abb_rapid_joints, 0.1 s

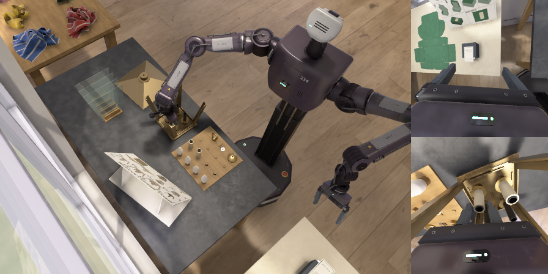R joints 78 53 -123 62 -60 21 -53, 419 -454 105, -24 11 -97, -43 -90 0, 37. L joints -2 120 -6 126 -54 -7 110, 450 424 397, 41 22 -88, -27 -90 -35, 110. Torso joints 944. Base. Camera 1126 221 1725, -40 -26 -88, -64 77 7
T_ROB_R: MoveAbsJ [77.9,53.5,-123.2,62.0,-59.9,21.3,-52.9], vmax, fine, tool0;
T_ROB_R: g_MoveTo 37.2;
T_ROB_L: MoveAbsJ [-2.3,119.5,-6.1,125.8,-54.5,-7.3,110.1], vmax, fine, tool0;
T_ROB_L: g_MoveTo 110.0;
Set_torso [943.7];
Set_base [0.0,0.0,0.0];

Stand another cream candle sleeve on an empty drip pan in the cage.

T_ROB_R: MoveAbsJ [82.0,56.7,-122.4,66.9,-63.7,19.7,-52.3], vmax, fine, tool0;
T_ROB_L: MoveAbsJ [-2.2,119.5,-6.2,125.9,-54.5,-7.3,110.1], vmax, fine, tool0;
Set_base [0.0,0.1,0.0];
